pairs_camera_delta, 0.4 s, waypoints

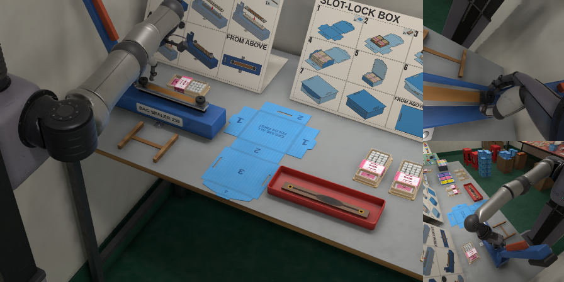R -186 -166 1911, 3 75 66, -92 28 -28, 35, tips 12 15 104, 20 62 105, 5 63 105, -8 34 56. Camera 1239, -3 -75 -67

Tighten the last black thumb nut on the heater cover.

position x=+0 y=+0 z=+0 rotation rx=+0.3 ry=+0.2 rz=+0.2 grip=-28 thumb thumb_x=+1 thumb_y=+12 thumb_z=-1 index index_x=-1 index_y=-8 index_z=+0 middle middle_x=+0 middle_y=-8 middle_z=-1 ring ring_x=+0 ring_y=+0 ring_z=-1
